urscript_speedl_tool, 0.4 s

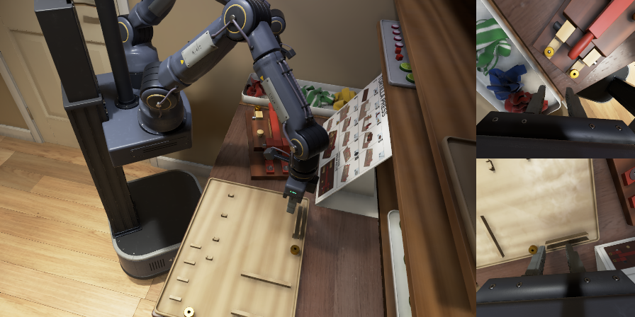R 174 722 571, -1 100 1, 40 0 92, 36. L 137 686 1131, -1 100 1, -79 0 -62, 36. Base. Camera 1601, 2 70 71, 100 -3 0

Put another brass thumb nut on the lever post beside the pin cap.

speedl(in_tool([-0.086, -0.156, 0.164, 0.01, 0.00, -0.49]), a=5) # right
rq_move(173) # right
speedl(in_tool([0.132, -0.035, 0.158, -0.02, 0.00, -0.78]), a=5) # left
rq_move(172) # left
set_base([0.000, 0.000, 0.000])
